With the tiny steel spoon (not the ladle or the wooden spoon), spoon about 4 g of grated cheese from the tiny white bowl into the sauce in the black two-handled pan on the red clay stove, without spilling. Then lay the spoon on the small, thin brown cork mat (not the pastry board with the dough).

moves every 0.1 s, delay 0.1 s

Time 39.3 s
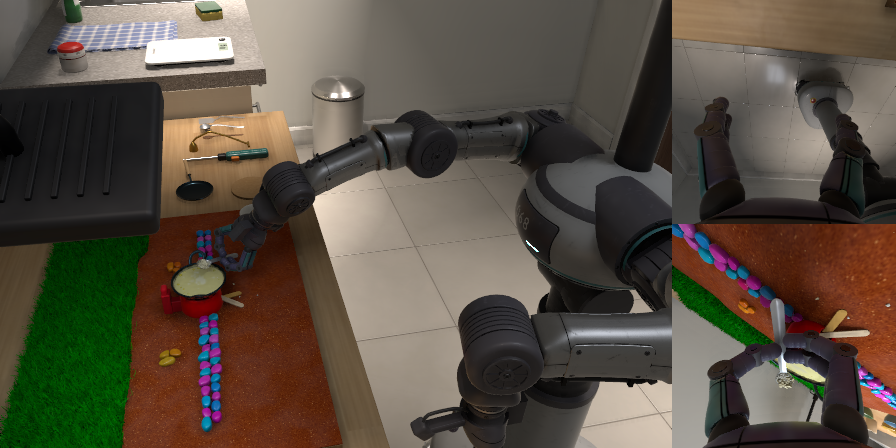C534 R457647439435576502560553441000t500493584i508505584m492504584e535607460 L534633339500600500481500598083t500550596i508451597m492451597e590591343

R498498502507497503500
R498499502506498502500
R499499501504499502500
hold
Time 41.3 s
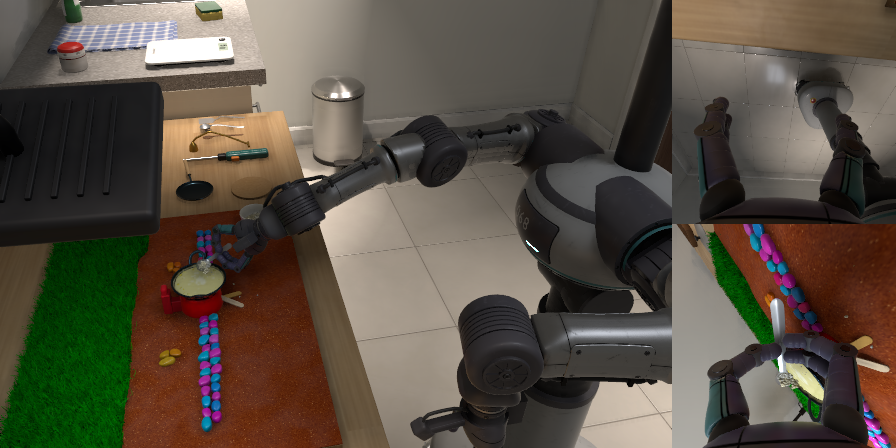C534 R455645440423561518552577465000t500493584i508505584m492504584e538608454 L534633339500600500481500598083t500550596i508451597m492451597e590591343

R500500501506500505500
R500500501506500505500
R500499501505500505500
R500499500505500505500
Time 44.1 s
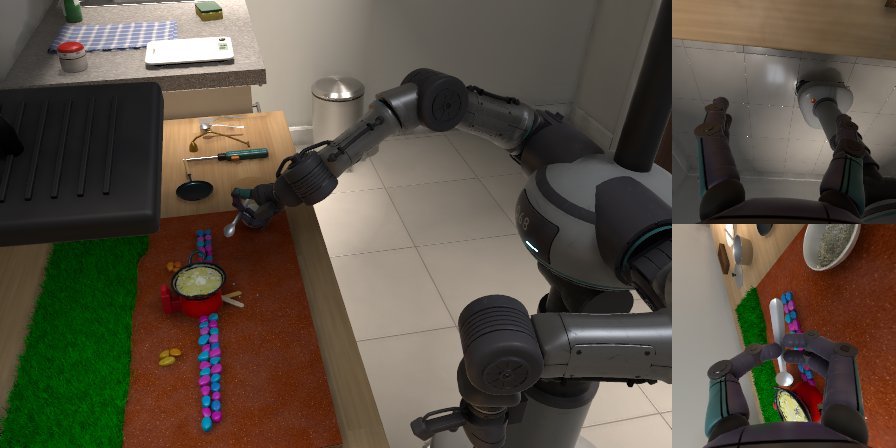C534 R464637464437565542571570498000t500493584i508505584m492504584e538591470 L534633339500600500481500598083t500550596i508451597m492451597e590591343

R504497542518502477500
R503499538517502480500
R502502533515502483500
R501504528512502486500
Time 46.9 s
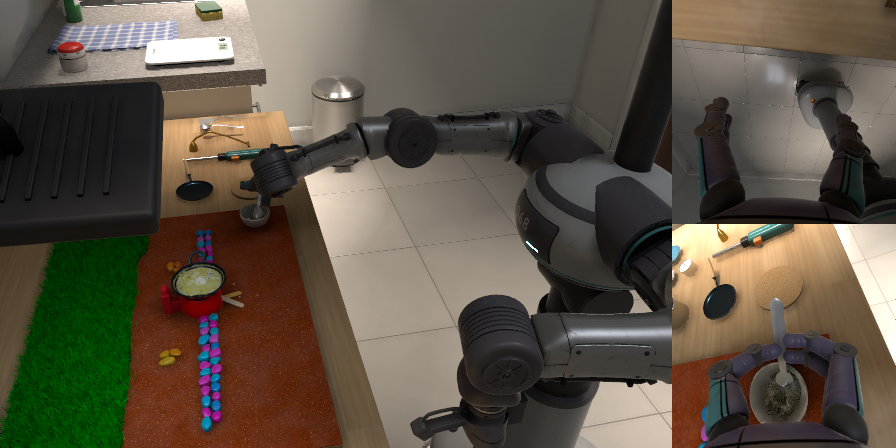C534 R468648492478568570597521510000t500493584i508505584m492504584e530611475 L534633339500600500481500598083t500550596i508451597m492451597e590591343

R499505499484499498500
R499504499485499498500
R499504499486499498500
R500503498487499499500
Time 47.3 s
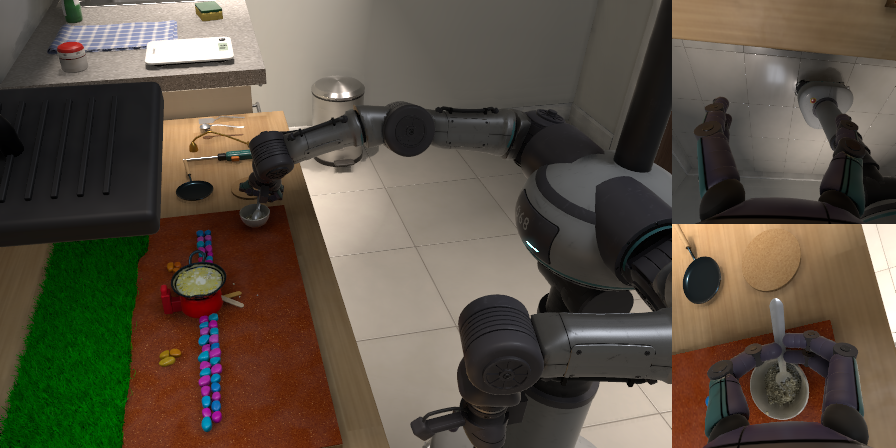C534 R467651491480583552598520506000t500493584i508505584m492504584e530609480 L534633339500600500481500598083t500550596i508451597m492451597e590591343

R500502498488500499500
R500501499487500499500
R500502500485501499500
R501501501484502499500
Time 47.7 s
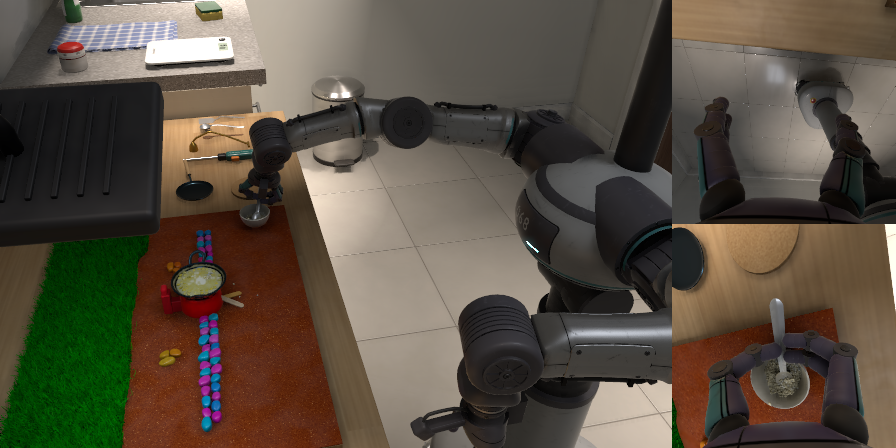C534 R467652490481592534598519503000t500493584i508505584m492504584e530608484 L534633339500600500481500598083t500550596i508451597m492451597e590591343

R502501501484504499500
R502501501483505499500
R503500502483507499500
R503499503484508499500
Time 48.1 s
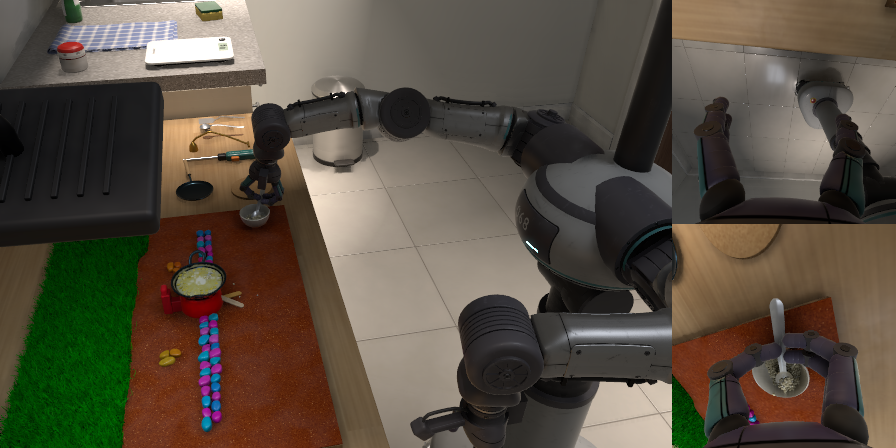C534 R468653490484598511598517492000t500493584i508505584m492504584e530608490 L534633339500600500481500598083t500550596i508451597m492451597e590592343

R503498502484509499500
R503498502485510500500
R502498501487509502500
R501499500488507505500
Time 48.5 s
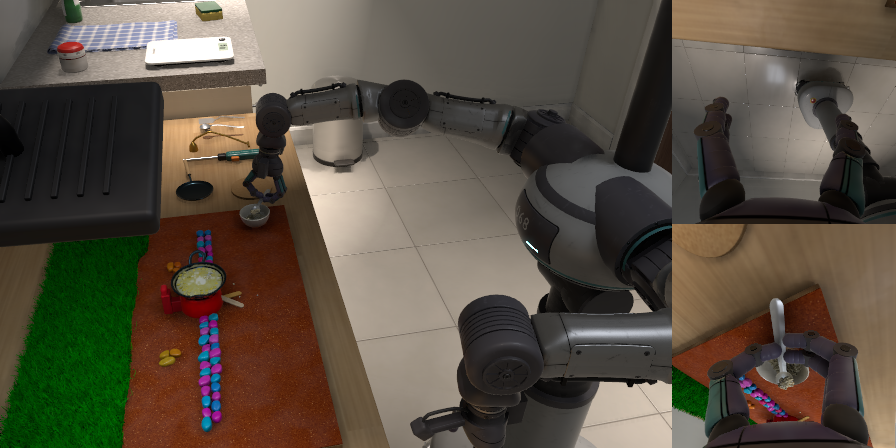C534 R469652490484598491596514475000t500493584i508505584m492504584e532606497 L534633339500600500481500598083t500550596i508451597m492451597e590591343

R500500499489505507500e509492525
R499500498490504509500
R498499497490504509500
R498500497490504508500
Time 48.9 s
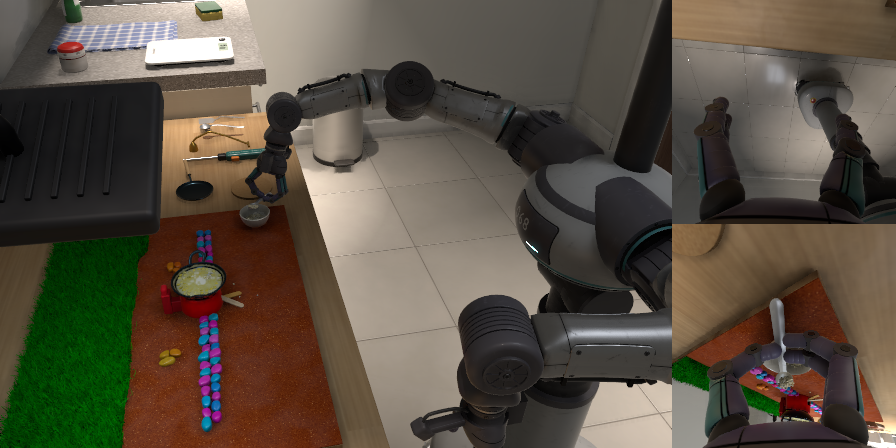C534 R468652490472593477592519465000t500493584i508505584m492504584e536603506 L534633339500600500481500598083t500550596i508451597m492451597e590592343

R499500498492503507500
R499500499495502505500
R499500499
R500500499499500501500
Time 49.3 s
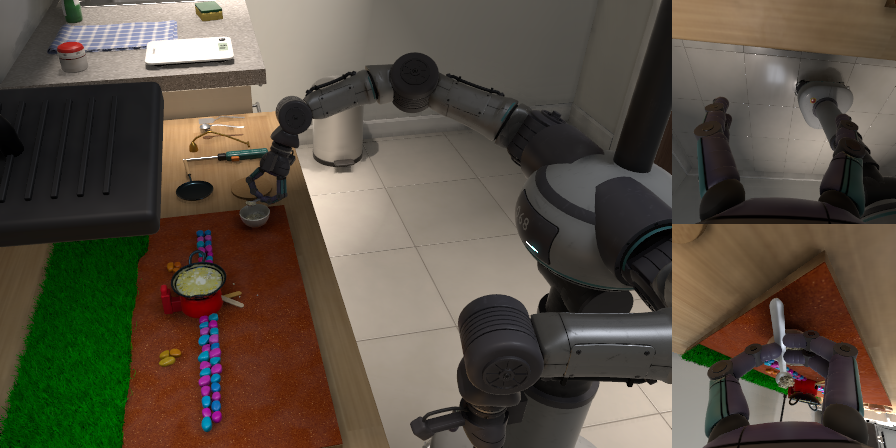C534 R468652489463588470588523459000t500493584i508505584m492504584e537603510 L534633339500600500481500598083t500550596i508451597m492451597e590592343

hold
hold
hold
hold
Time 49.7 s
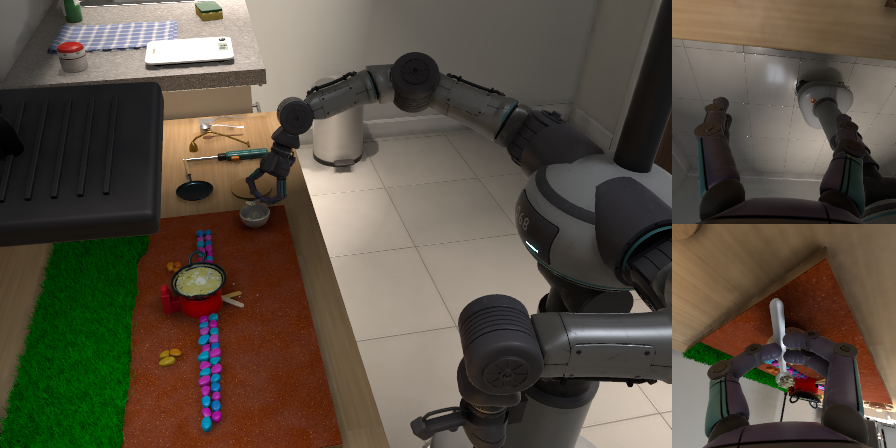C534 R468652488462587469588524459000t500493584i508505584m492504584e538603510 L534633339500600500481500598083t500550596i508451597m492451597e590592343

R501498498501501498500
R502496494501503495500
R504494488500505492500
R506493483500507490500
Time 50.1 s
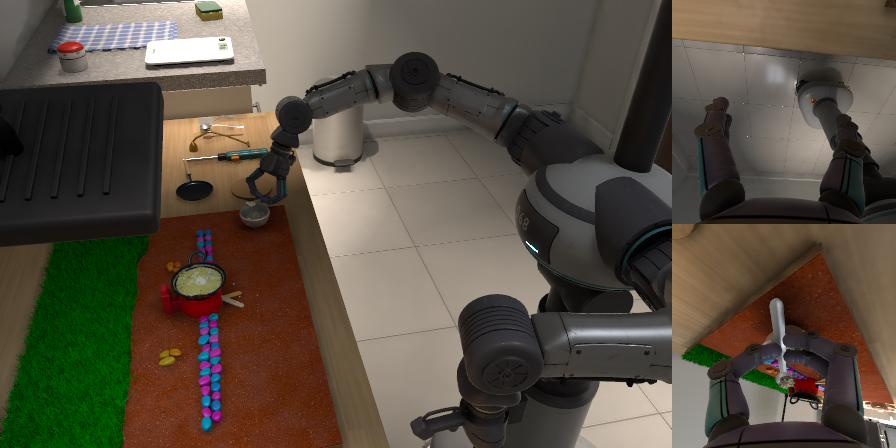C534 R468651487466589471588520456000t500493584i508505584m492504584e536601507 L534633339500600500481500598083t500550596i508451597m492451597e590592343

R507492476501510489500
R507491469501513490500
R508491464501515492500
R508493460501516494500
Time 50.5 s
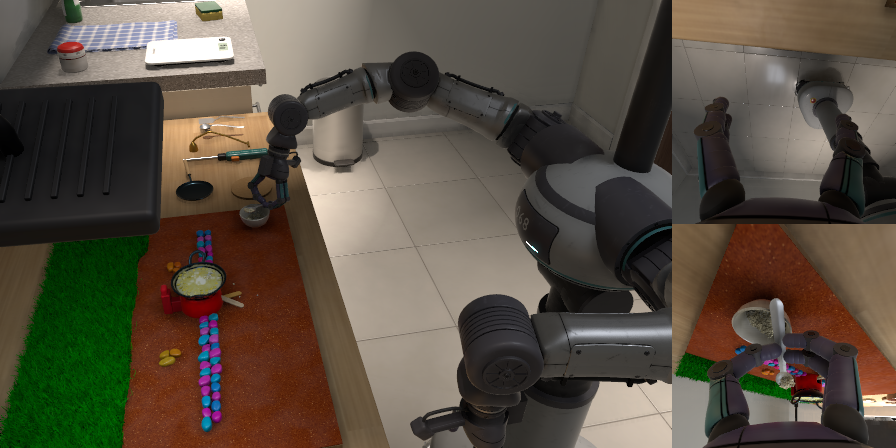C534 R471648475475594476582507443000t500493584i508505584m492504584e535597498 L534633339500600500481500598083t500550596i508451597m492451597e590592343

R506494458500516496500
R504496458499515497500
R503496460499514498500
R501498463499513499500
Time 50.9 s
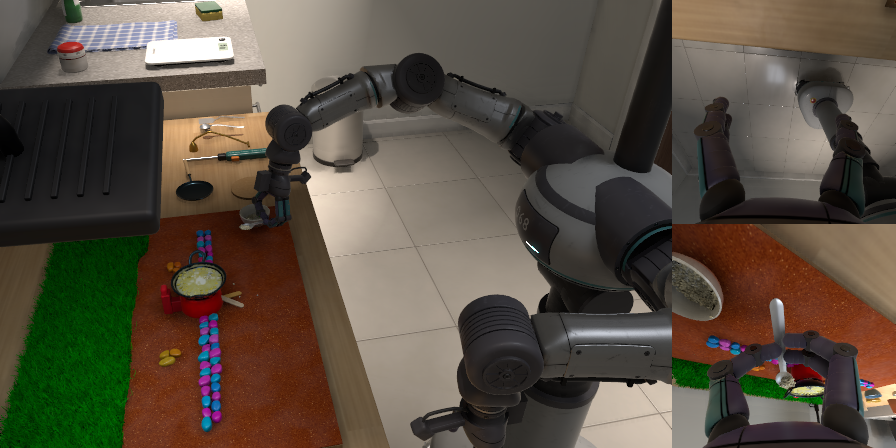C534 R473645457476595482566503425000t500493584i508505584m492504584e534595485 L534633339500600500481500598083t500550596i508451597m492451597e590592343

R499499466499512500500
R496499470499510501500
R494501475499507502500
R493502479499505503500
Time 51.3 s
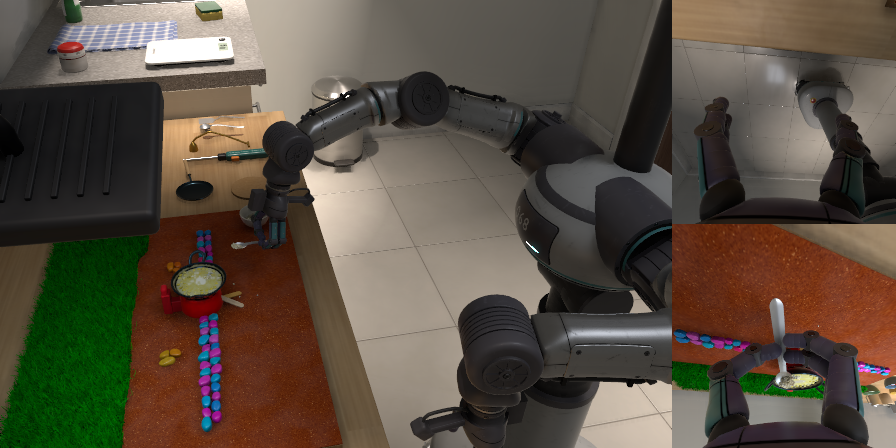C534 R472645443473595485553502415000t500493584i508505584m492504584e534599473 L534633339500600500481500598083t500550596i508451597m492451597e590592343

R491503483499504505500
R489503487498503508500
R488503490498501509500
R488504493498500509500
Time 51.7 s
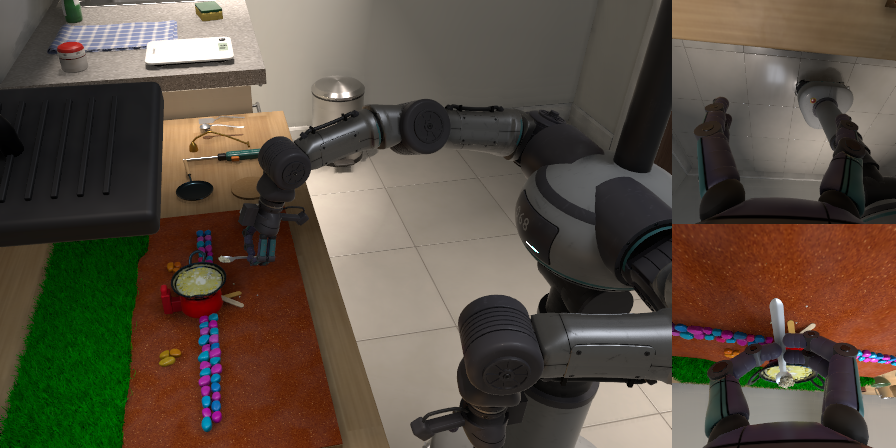C534 R468646437464592485548505413000t500493584i508505584m492504584e533605467 L534633339500600500481500598083t500550596i508451597m492451597e590592343

R489504495499499509500
R491503496499499508500
R493502497499499506500
R495501498500499504500
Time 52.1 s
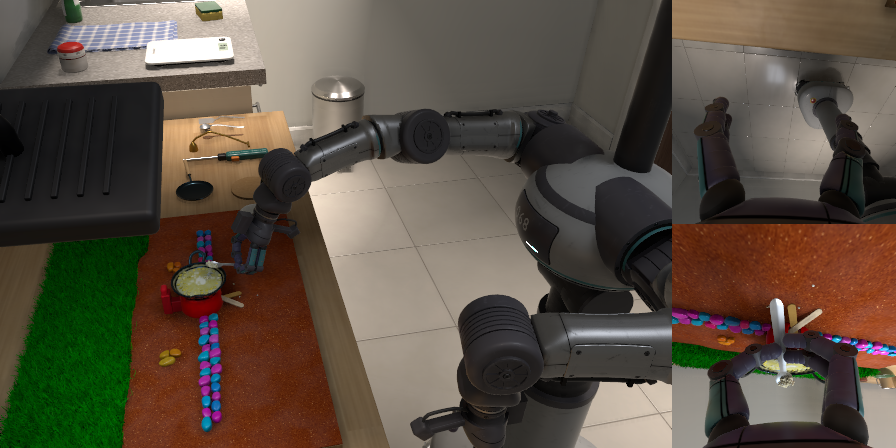C534 R463648434453587483548509413000t500493584i508505584m492504584e533607466 L534633339500600500481500598083t500550596i508451597m492451597e590592343

hold
hold
hold
hold
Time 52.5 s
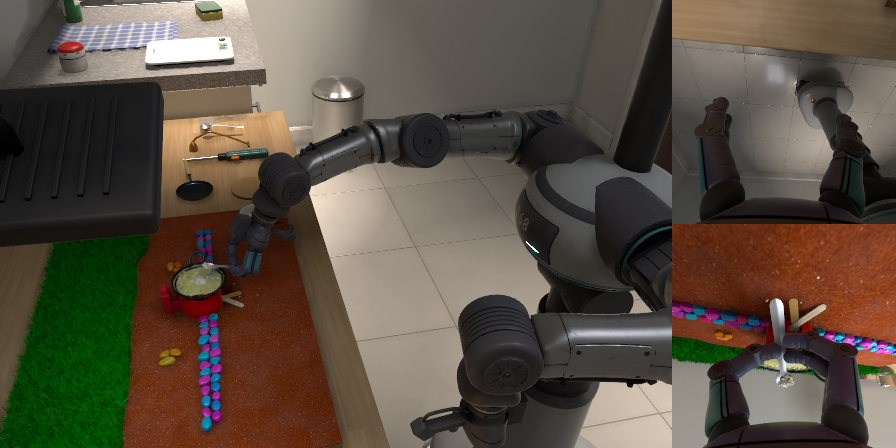C534 R462648434451585483549510413000t500493584i508505584m492504584e533608465 L534633339500600500481500598083t500550596i508451597m492451597e590592343

hold
hold
R499500501501498501500
R498499502504496503500
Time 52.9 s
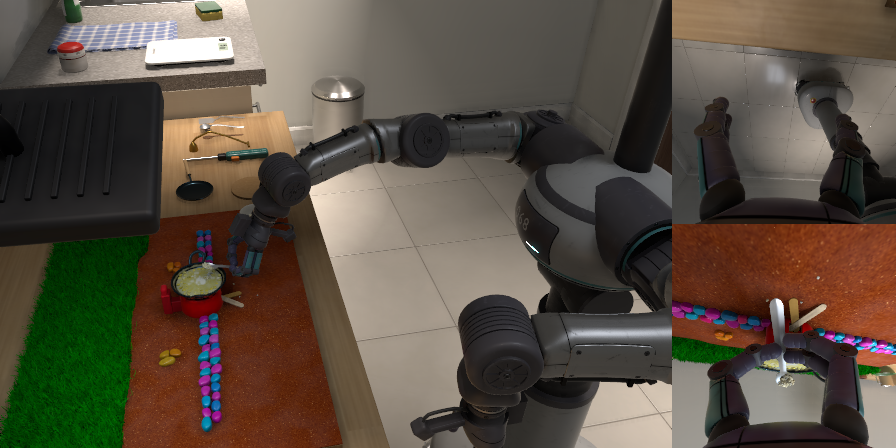C534 R462648434451585483549511414000t500493584i508505584m492504584e533608465 L534633339500600500481500598083t500550596i508451597m492451597e590592343

R497499504507494505500
R496498505509492506500
R495498505510491507500
R494498505512491507500
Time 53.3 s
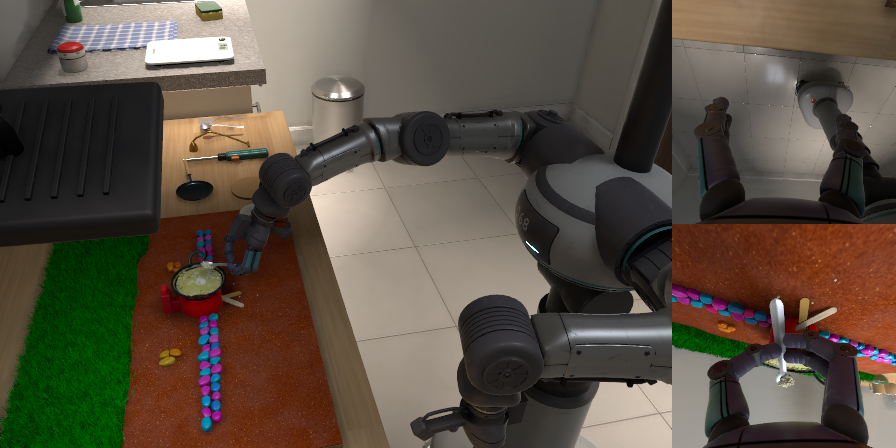C534 R460648436446583487556524421000t500493584i508505584m492504584e533607465 L534633339500600500481500598083t500550596i508451597m492451597e590592343

R495498505513492507500
R496499504513492506500
R496499504513493506500
R496499504513494506500
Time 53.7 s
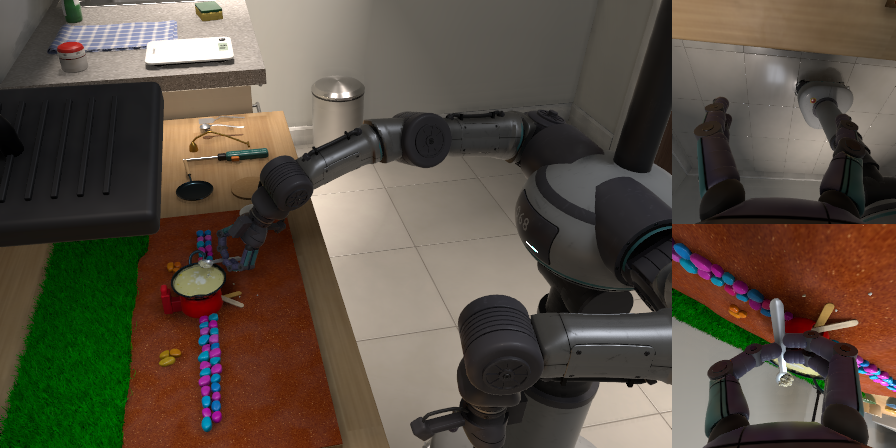C534 R458647438440580495562543435000t500493584i508505584m492504584e534608464 L534633339500600500481500598083t500550596i508451597m492451597e590592343

R496498504513495505500
R497498503512496505500
R497499502511497505500
R498499502510498505500
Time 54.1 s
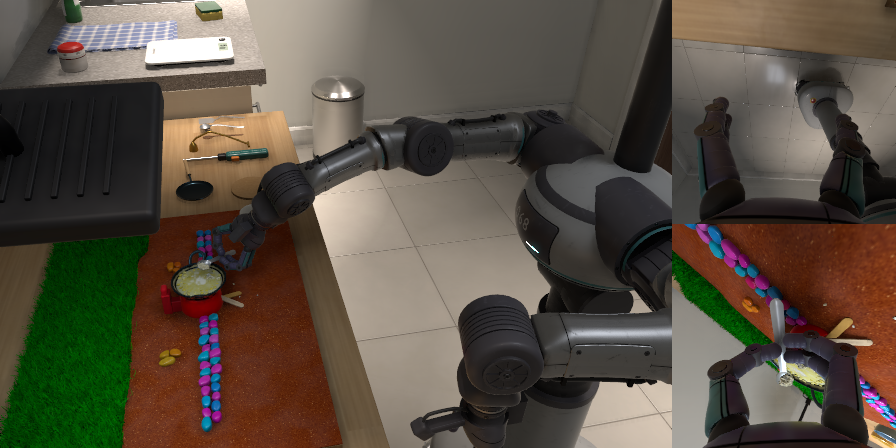C534 R456647440434575505562559449000t500493584i508505584m492504584e534609461 L534633339500600500481500598083t500550596i508451597m492451597e590592343

R499499501509498505500
R499498501508499506500
R499498501507499506500
R499499501507499505500
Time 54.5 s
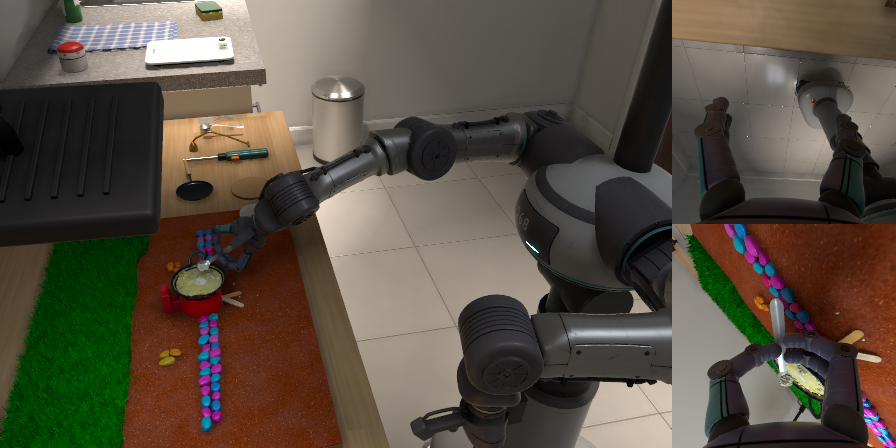C534 R455646440428568513558570459000t500493584i508505584m492504584e536608459 L534633339500600500481500598083t500550596i508451597m492451597e590592343

R500499501507499505500
R500499500507500505500
R500498500507500506500
R500499501506500506500
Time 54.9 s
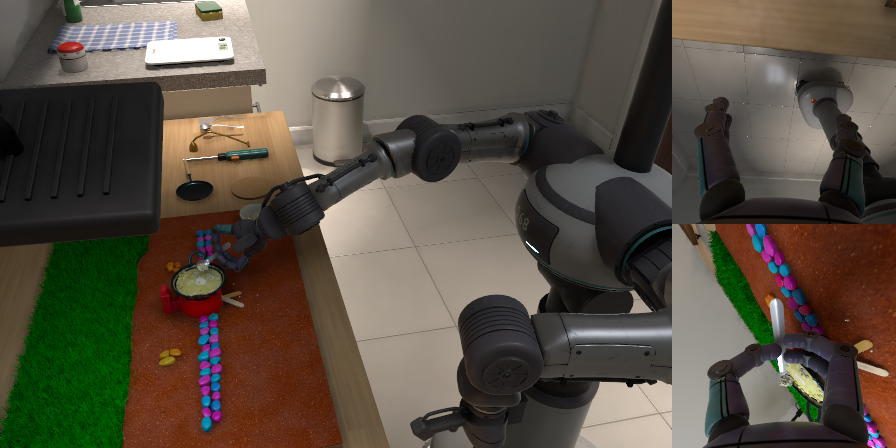C534 R455646440423561519553578467000t500493584i508505584m492504584e537608457 L534633339500600500481500598083t500550596i508451597m492451597e590592343

R500499501506500506500
R500498500506500506500
R500498500506500506500
R500498501507501506500e501504496
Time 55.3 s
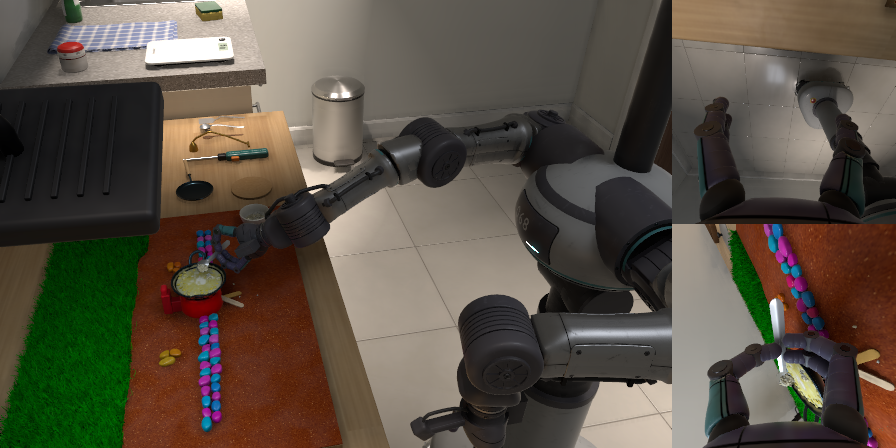C534 R455645441418551524546585475000t500493584i508505584m492504584e538608454 L534633339500600500481500598083t500550596i508451597m492451597e590592343

R500499501507501507500
R500499500506500508500e501503497
R500499500506500509500
R500499501505501508500e500505499
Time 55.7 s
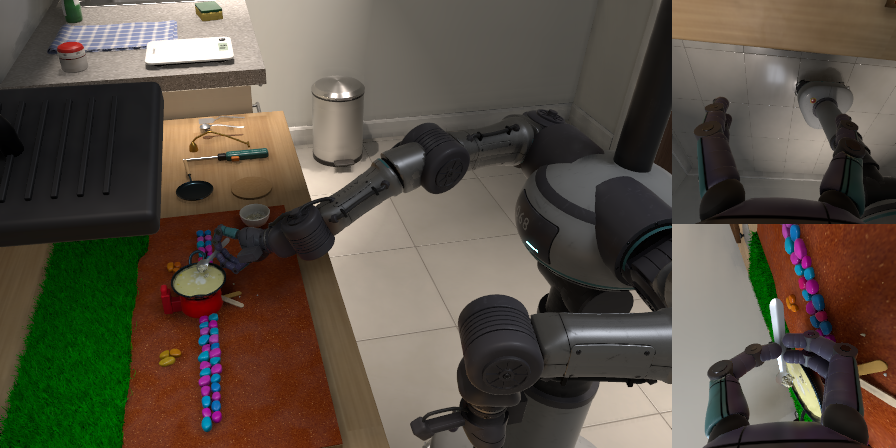C534 R455644441413540529536592483000t500493584i508505584m492504584e539610453 L534633339500600500481500598083t500550596i508451597m492451597e590592343

R500499500504501506500
R500499500503500504500
hold
hold
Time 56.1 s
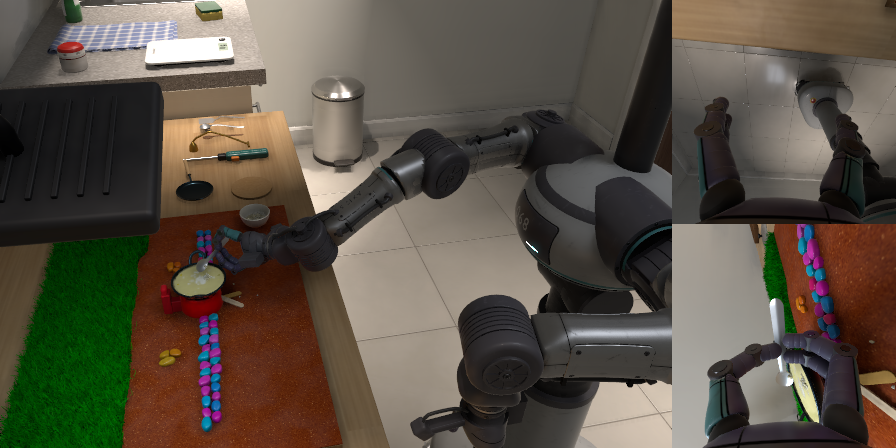C534 R455644441410531532529595488000t500493584i508505584m492504584e539611452 L534633339500600500481500598083t500550596i508451597m492451597e590592343

hold
hold
hold
hold
